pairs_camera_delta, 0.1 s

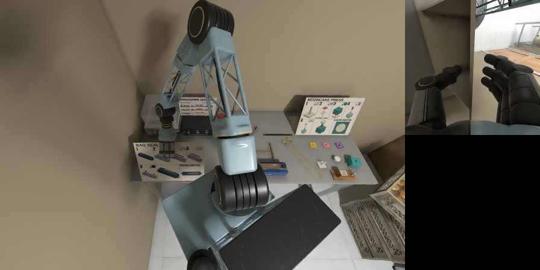R -199 109 992, -1 89 46, -1 46 -89, 46, tips 0 -36 176, 30 33 178, 0 33 178, -30 33 178. Base. Head -32 57. Camera 1097, 0 -54 -84

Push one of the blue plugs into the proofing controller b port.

position x=+0 y=-14 z=-7 grip=+4 thumb thumb_x=+0 thumb_y=-2 thumb_z=+0 index index_x=+0 index_y=+2 index_z=+0 middle middle_x=+0 middle_y=+2 middle_z=+0 ring ring_x=+0 ring_y=+2 ring_z=+0 | base forward=+0 left=+0 turn_left=+0.0
